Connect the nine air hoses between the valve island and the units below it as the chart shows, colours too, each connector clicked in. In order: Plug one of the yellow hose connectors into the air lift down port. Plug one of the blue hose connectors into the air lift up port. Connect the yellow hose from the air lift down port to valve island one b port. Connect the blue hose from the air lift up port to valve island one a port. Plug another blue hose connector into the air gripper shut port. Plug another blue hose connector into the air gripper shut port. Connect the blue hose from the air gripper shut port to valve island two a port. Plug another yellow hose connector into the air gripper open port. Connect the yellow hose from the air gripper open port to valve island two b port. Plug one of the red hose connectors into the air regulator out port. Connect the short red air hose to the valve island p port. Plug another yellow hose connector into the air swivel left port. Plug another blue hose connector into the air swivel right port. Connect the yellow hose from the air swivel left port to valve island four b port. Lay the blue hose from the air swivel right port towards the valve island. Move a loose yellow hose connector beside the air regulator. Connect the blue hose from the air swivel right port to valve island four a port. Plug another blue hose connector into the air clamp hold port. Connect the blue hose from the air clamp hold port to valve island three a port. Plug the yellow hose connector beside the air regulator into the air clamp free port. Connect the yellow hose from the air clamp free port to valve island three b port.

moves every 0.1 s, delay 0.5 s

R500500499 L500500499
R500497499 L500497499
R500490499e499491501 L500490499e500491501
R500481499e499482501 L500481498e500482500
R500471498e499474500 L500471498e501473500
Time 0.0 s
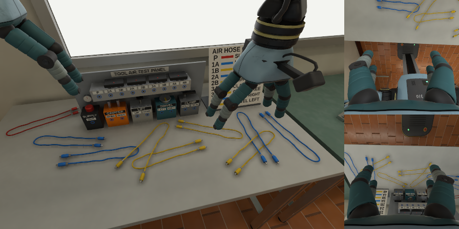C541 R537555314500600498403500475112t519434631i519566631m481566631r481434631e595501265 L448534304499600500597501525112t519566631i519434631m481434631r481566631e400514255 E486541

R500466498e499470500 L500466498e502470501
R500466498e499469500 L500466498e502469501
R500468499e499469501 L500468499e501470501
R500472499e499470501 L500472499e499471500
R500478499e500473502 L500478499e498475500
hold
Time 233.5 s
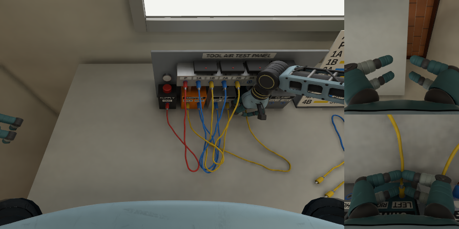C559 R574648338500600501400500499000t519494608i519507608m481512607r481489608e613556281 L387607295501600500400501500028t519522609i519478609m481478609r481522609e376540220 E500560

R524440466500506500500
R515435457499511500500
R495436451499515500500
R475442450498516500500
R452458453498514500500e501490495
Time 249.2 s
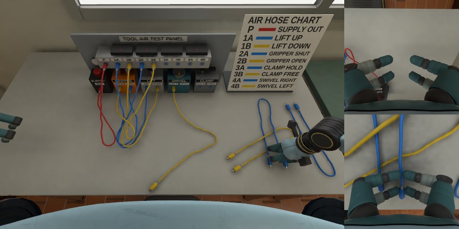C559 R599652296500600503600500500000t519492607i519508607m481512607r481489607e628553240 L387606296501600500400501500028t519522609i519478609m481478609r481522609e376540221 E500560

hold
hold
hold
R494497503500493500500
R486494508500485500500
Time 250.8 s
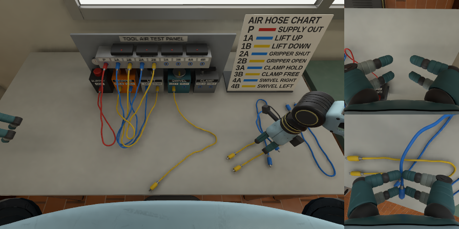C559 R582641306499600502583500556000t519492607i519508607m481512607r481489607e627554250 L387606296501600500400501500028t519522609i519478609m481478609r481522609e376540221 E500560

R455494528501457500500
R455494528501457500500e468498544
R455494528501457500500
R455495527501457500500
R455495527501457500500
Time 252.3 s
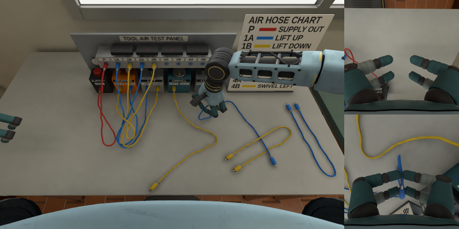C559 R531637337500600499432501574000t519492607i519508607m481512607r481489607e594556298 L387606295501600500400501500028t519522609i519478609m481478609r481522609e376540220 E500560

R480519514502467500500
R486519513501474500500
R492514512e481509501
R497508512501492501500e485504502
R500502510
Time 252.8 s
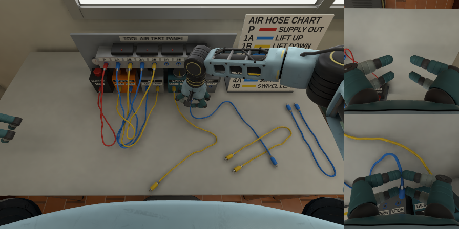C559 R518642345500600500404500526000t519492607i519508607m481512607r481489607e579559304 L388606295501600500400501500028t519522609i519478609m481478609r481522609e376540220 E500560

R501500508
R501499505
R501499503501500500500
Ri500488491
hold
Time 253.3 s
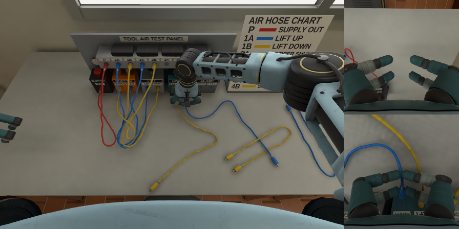C559 R514648350500600500400500499000t519492607i519508607m481512607r481489607e570564305 L388607295501600500400501500028t519522609i519478609m481478609r481522609e377540220 E500560

hold
hold
R501499502
R502498505
R502498508
R501498510
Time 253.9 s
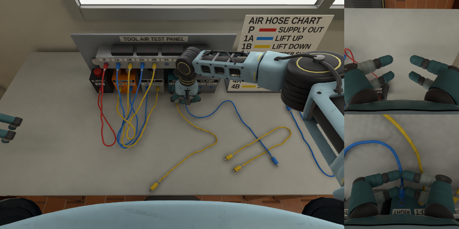C559 R513648352500600501400500498000t519492607i519507607m481512607r481489607e569563305 L388607295501600500400501500028t519522609i519478609m481478609r481522609e376540220 E500560

R500499512
R500499513
R501500513
R501500512
R502500510t500509494
R501500509
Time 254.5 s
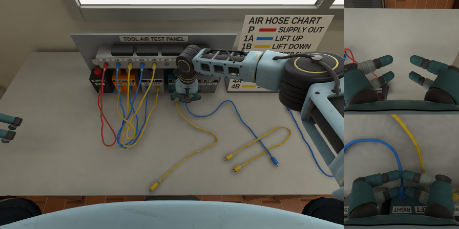C559 R514647354500600501400500498000t519492607i519507607m481512607r481489607e567564305 L388607295501600500400501500028t519522609i519478609m481478609r481522609e376540220 E500560

R502499508r500513491
R502497506m500487491
R502497501
R502498498i500488491
R502498496m500486490
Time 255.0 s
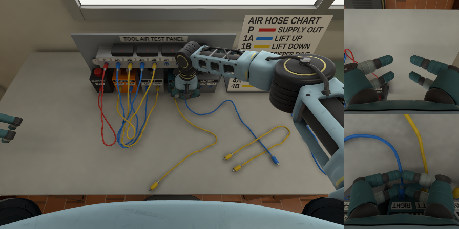C559 R513647359500600501400500498000t519492607i519507607m481512607r481489607e563565306 L388607296501600500400501500028t519522609i519478609m481478609r481522609e376540221 E500560

R501499495r500513490
R501499495
hold
hold
hold
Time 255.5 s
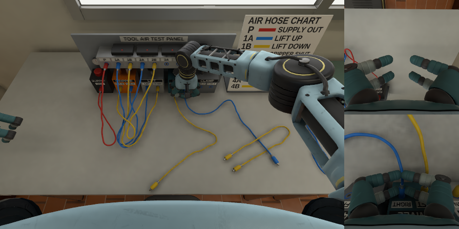C559 R514647359500600502400500498000t519493607i519507607m481512608r481489607e563565306 L388607296501600500400501500028t519522609i519478609m481478609r481522609e376540221 E500560

R501499500
R501499503
R501500505
R501500506
R501500507
hold
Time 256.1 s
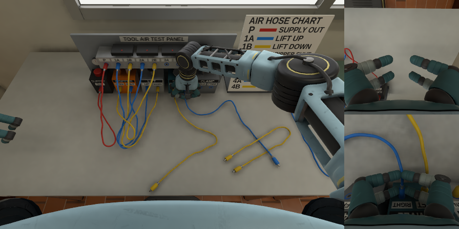C559 R514647358500600501400500499000t519493607i519507607m481512608r481489607e565565305 L388607295501600500400501500028t519522609i519478609m481478609r481522609e377540219 E500560

R502498506
R502497505
R502497503
R501498501
R501498500
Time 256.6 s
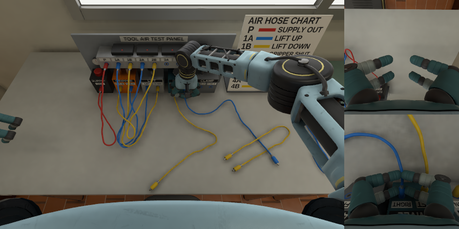C559 R514647360500600501400500498000t519493607i519507607m481512608r481489607e562566306 L388607296501600500400501500028t519522609i519478609m481478609r481522609e376540221 E500560

hold
hold
hold
hold
R501497502t500506495i500490492m500488491r500512491
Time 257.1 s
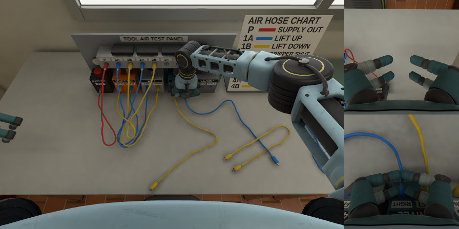C559 R514647360500600502400500498000t519493607i519507607m481512608r481489608e563566306 L388607296501600500400501500028t519522609i519478609m481478609r481522609e376540221 E500560

R501494501500499500500t500498499i500500497m500496496r500503496
R501486498500497500500t500489501i500511501m500506500r500493500
R501476493500494500500t500489501i500515502m500510501r500490501
R498472484499486500500t500486502i500516502m500511501r500489501e516480502
R495474473499477500500t500492501i500510501m500507501r500493501
R492479464499468500500t500496501i500504501r500497501
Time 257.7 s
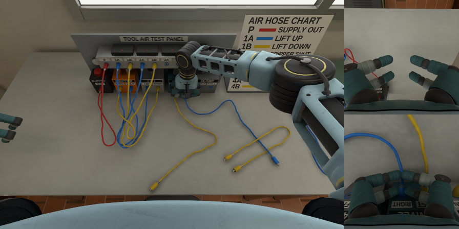C559 R514647359500600501400500498000t519493607i519507607m481512608r481489608e563565306 L388607296501600500400501500028t519522609i519478609m481478609r481522609e376540221 E500560

R489486457498462500500
R488492451498459500500i500499500
R487496446498457499500
R486499443499457499500e508494499
R485501441499457499500e503495500
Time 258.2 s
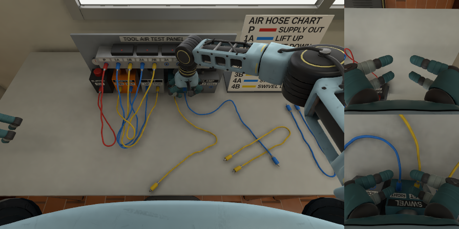C559 R513639354500600501401500483028t519478609i519523609m481522609r481478608e568560306 L388607295501600500400501500028t519522609i519478609m481478609r481522609e376540220 E500560

R483503439499457500500e501496500
R482503437498456500500e496498501
R482503435498456500500m500499500e491498502
R483504435499457499500
R484504436499457499500
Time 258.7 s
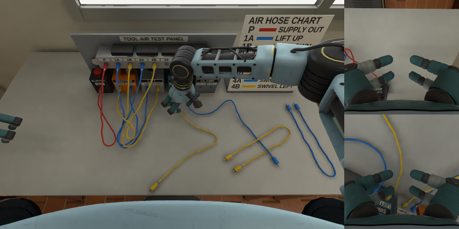C559 R508637336500600501424501435028t519478609i519522609m481522609r481478609e574557305 L388607295501600500400501500028t519522609i519478609m481478609r481522609e376540220 E500560

R486504437499457499500
R486504439499457499500
R485505440499457499500
R485506441500457499500
R485507442500458500500
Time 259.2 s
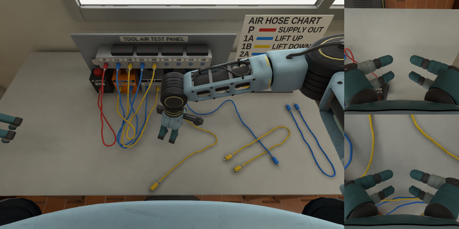C559 R501638313501600500471501404028t519478609i519522609m481522609r481478609e573555306 L388607295501600500400501500028t519522609i519478609m481478609r481522609e376540220 E500560

R486508447500460500500
R488510452499463500500
R491515462500470500500e471505498
R494519472500478500500e476508497
R497516483500486500500
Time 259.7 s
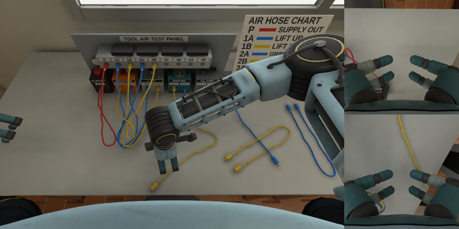C559 R496640290503600501528500404028t519478609i519522609m481522609r481478609e565556307 L388607295501600500400501500028t519522609i519478609m481478609r481522609e376540220 E500560

R499510491
hold
hold
hold
hold
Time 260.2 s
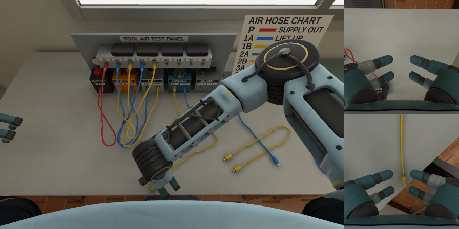C559 R492645275502600502565500424028t519478609i519522609m481522609r481478609e553559307 L388607296501600500400501500028t519522609i519478609m481478609r481522609e377540221 E500560

hold
hold
R502500499
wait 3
R502511501500499500500t500505500i500495500m500495500r500505500
R503522503500498500500
R503528502t500505500i500495500r500505500
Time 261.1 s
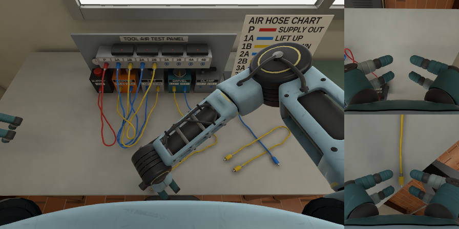C559 R491647274502600502568500427028t519478609i519522609m481522609r481478609e551560306 L388607295501600500400501500028t519522609i519478609m481478609r481522609e377540221 E500560

R502527501500498500500t500505500i500495500m500495500r500505500
R502522500t500505500i500495500m500495500r500505500
R501517500t500505500i500495500m500495500r500505500
R501511499t500505500i500495500m500495500r500505500
R501508499t500505500i500495500m500501501r500499501
Rt500504501i500496501
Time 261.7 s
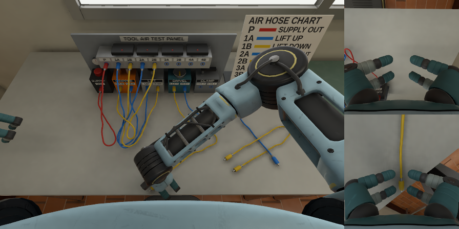C559 R492652275502600502569500428019t519483609i519518609m481517609r481482609e551562306 L388607296501600500400501500028t519522609i519478609m481478609r481522609e377540221 E500560

Rt500504501i500496501
Rt500504501i500496501
R501506499t500499501i500500501
R501503499t500502498i500495497m500495498r500505498
R501498499t500506496i500490493m500490494r500510494
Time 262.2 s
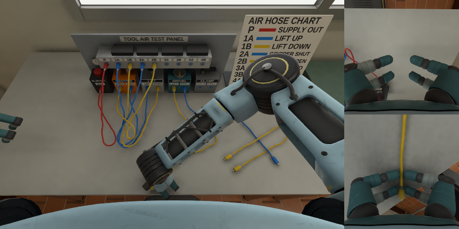C559 R492657275502600502570500429004t519490608i519511608m481513608r481487608e550565305 L388607296501600500400501500028t519522609i519478609m481478609r481522609e376540221 E500560

R501491500t500509493i500486489m500486490r500514490
R502483500i500487490m500487491r500513491
R502474500m500487491r500513491
R502470500
R501470500
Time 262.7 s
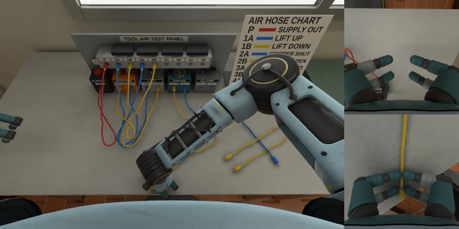C559 R492657275502600502570500429000t519493608i519509608m481513607r481487607e550565305 L388607296501600500400501500028t519522609i519478609m481478609r481522609e376540221 E500560

R501474500i500487490
R500482499
hold
hold
hold
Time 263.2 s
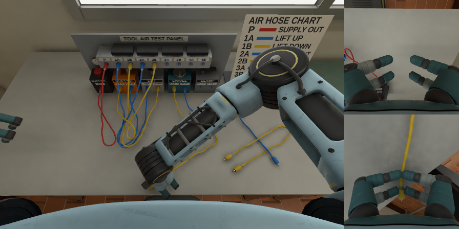C559 R492650275502600502570500428000t519494608i519507607m481511607r481488607e552562306 L388607295501600500400501500028t519522609i519478609m481478609r481522609e377540221 E500560

hold
R505494506500507500500
R510489514500514501500
R516485526500525501500
R521483536500534501500
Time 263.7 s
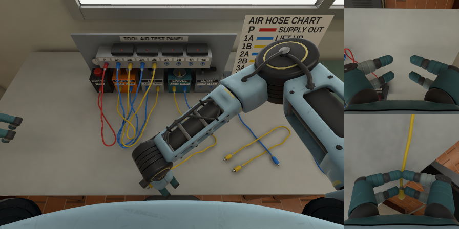C559 R492644275502600502570500428000t519494608i519507607m481511607r481488607e553558307 L388607295501600500400501500028t519522609i519478609m481478609r481522609e377540221 E500560

R524483543500540501500
R525482547500543500500
R525482549500544501500e540487496
R525482549500544500500
R526482550500545501500
R526481550500545500500
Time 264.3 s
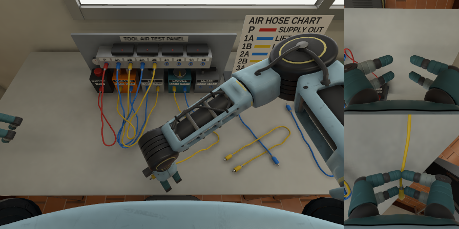C559 R495640281502600501554500416000t519494608i519507607m481511607r481488607e560556307 L388607296502600500400502500028t519522609i519478609m481478609r481522609e377540221 E500560

R527480549500545501500
R527479548501544500500
R527479549501544500500
R527478550501544500500e518491493
R527478550501545501500e514490494
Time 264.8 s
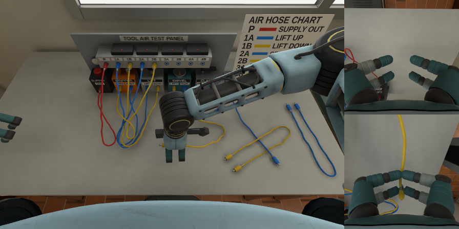C559 R504633299501600500499500400000t519494608i519507607m481511607r481488607e575551306 L388606295502600500400502500028t519522609i519478609m481478609r481522609e376540220 E500560

R527478549501545501500r500514490e511490495
R527479547501545501500e508490496
R527480546501544500500
R525480544501542500500
R523482542501540500500
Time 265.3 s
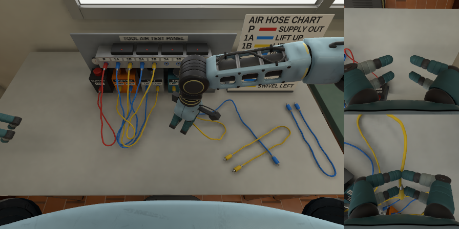C559 R514626318501600499443500418000t519494608i519507607m481511607r481488607e585549303 L388606295501600500400501500028t519522609i519478609m481478609r481522609e376540220 E500560

R520487537501534500500
R517492532501527500500
R511496525501517500500
R506498518
R503498513
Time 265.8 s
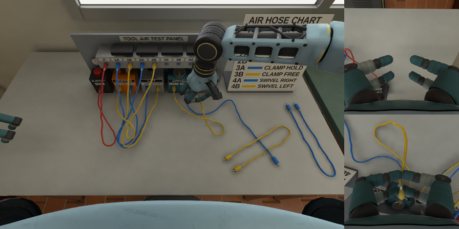C559 R523618337500600500407500463000t519494608i519507607m481511607r481488607e589545301 L388606295501600500400501500028t519522609i519478609m481478609r481522609e376540220 E500560

R501499509
R501499505
hold
hold
R501499499501500500500
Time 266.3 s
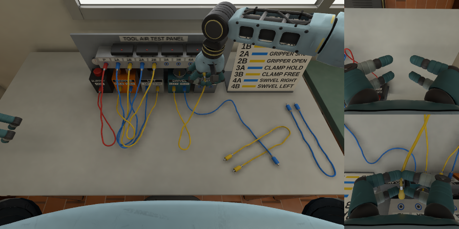C559 R528615349499600500400500496000t519494608i519507607m481511607r481488607e588545301 L387606295501600500400501500028t519522609i519478609m481478609r481522609e376540220 E500560

hold
hold
hold
hold
hold
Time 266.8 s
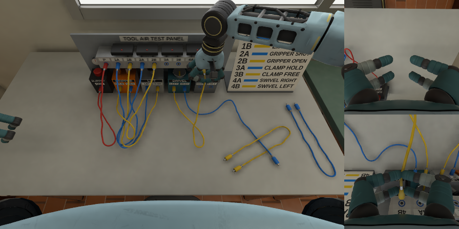C559 R528615352500600501400500497000t519494608i519507607m481511607r481488607e586546302 L388606295501600500400501500028t519522609i519478609m481478609r481522609e376540220 E500560

hold
hold
R501500502
R501501505
R500500508t500508494
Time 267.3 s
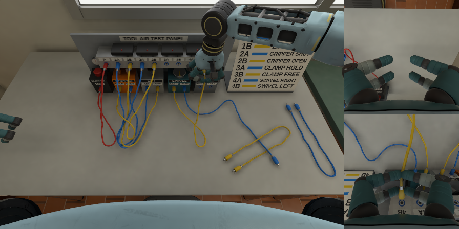C559 R528614352500600501400500497000t519494607i519507607m481511607r481488607e587546302 L388606295501600500400501500028t519522609i519478609m481478609r481522609e376540220 E500560

R500500510
R500499512
R501499512
R501499513
R501499512
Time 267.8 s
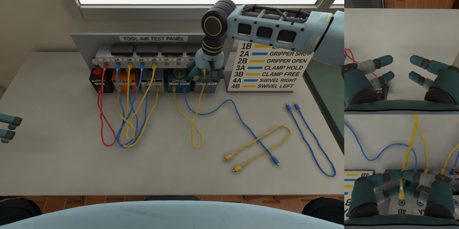C559 R528615352500600501400500497000t519494607i519507607m481511607r481488607e586546302 L388606295501600500400501500028t519522609i519478609m481478609r481522609e376540220 E500560

R501501511
hold
R501501507
R501499505
R501498502
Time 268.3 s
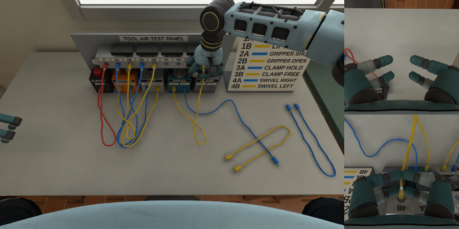C559 R528615357500600501400500497000t519494607i519507608m481511607r481488607e583547303 L388606295501600500400501500028t519522609i519478609m481478609r481522609e376540220 E500560

R501499499e499495501
R501499497
R501499495
hold
hold
